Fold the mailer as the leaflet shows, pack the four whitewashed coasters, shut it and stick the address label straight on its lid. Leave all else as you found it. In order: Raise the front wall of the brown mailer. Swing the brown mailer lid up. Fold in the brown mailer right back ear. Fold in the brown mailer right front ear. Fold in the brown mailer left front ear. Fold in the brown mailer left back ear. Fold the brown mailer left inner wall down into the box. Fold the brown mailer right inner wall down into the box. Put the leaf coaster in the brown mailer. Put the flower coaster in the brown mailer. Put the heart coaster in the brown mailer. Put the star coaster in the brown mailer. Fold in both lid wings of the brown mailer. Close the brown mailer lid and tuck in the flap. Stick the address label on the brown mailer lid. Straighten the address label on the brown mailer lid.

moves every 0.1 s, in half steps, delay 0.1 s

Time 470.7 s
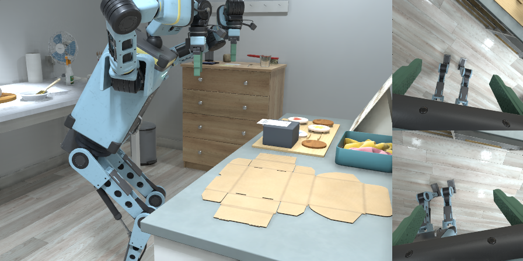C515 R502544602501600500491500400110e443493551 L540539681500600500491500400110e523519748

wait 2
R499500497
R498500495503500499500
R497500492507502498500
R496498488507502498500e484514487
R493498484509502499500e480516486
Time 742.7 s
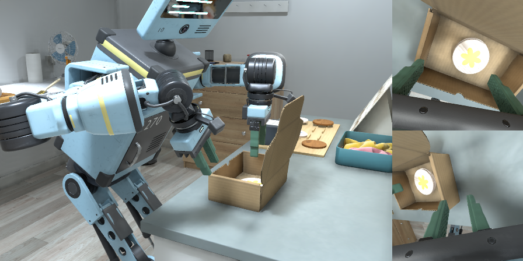C515 R508581462538587532456547424030e412549439 L543584512501600500468500405104e561543588

L540502591502492501500e545494588
L542502590502492501500e538482594
L542500590502494501500
L541500587500494500500
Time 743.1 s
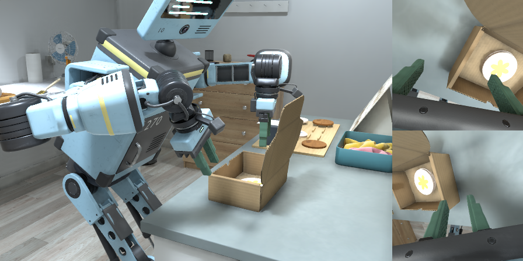C515 R508580462538587532456547424030e411548439 L552584531501600500473500404104e569541608

L542502591499492502500
L541498593502492501500
L539498593502494501500
L538498590502494501500
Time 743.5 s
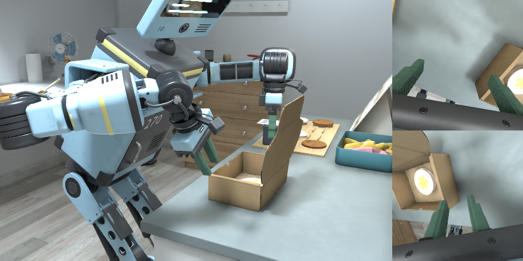C515 R508581462538587532456547424030e411549439 L561584551500600500478500402104e573543629

L538498590502492501500
L538498590500492500500e492500593
L536500589500494500500e486498591
L533500586502494501500
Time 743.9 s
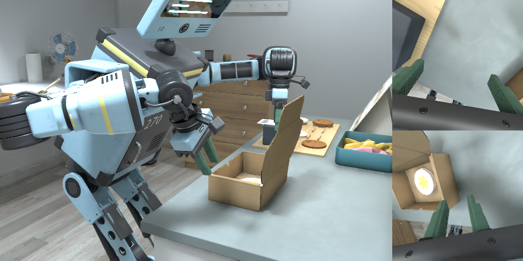C515 R508581462538587532456547424030e412550439 L570584571500600500484500401104e571544650

L536498583500494500500
L540500584500492500500
L539500586502492501500
L538502585502494501500
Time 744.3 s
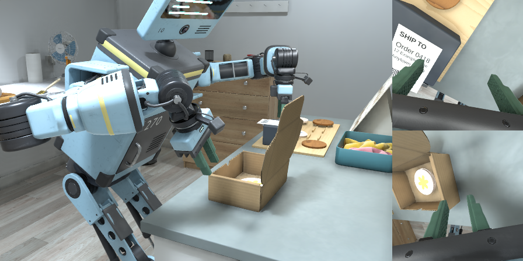C515 R508580462538587532456547424030e412549439 L578583590500600500489500401104e566546667

L537502587500494500500
L536500589501492498500e462498565
L537496587501492498500e460496558
L538492585500494500500
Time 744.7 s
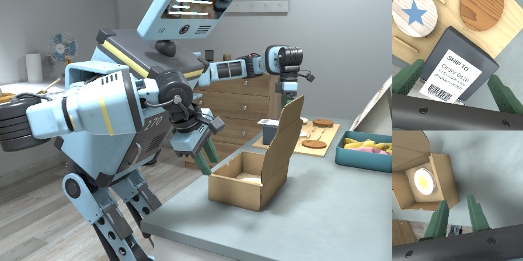C515 R508581462538587532456547424030e412549439 L586584609500600500494500400104e557546681

L539496586502494501500
L539502588502492501500
L539498588500492500500
L539498593500494500500
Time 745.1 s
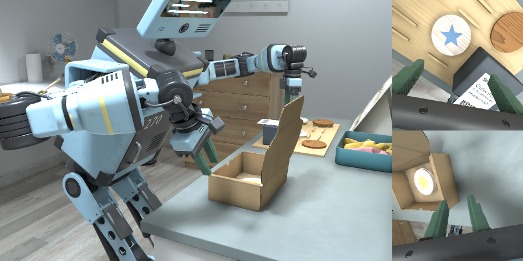C515 R508581462538587532456547424030e411549439 L594583628499600500499500400104e550547690

L539500593501494498500
L540500591501492498500
L539498586502492501500
L538498585502494501500
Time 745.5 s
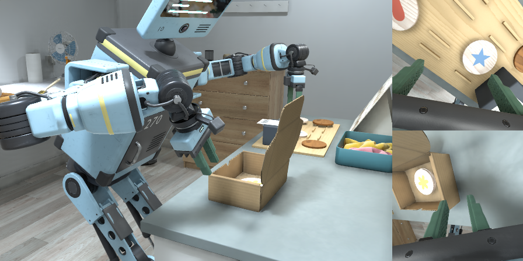C515 R508580462538587532456547424030e411549439 L603583649500600500504500400104e544548695

L537500587501494498500
L536506589501492498500
L535520587500492500500
L536536578500494500500
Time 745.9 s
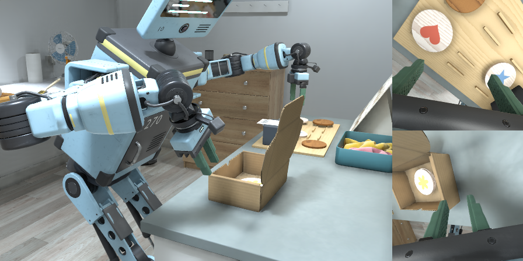C515 R508580462538587532456547424030e411549439 L611584668500600500510500400104e542548697

L530558561
L521572540
L510550519503500499500
hold
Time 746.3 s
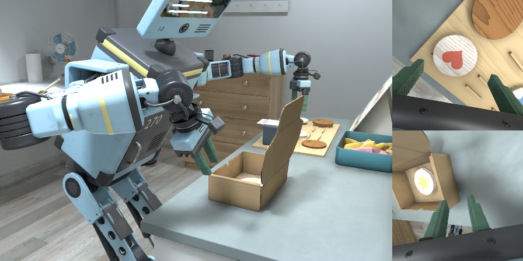C515 R508580462538587532456547424030e411549439 L616596680499600500511500401104e542550697

hold
hold
L503526499500514500500
L503550497498524499500
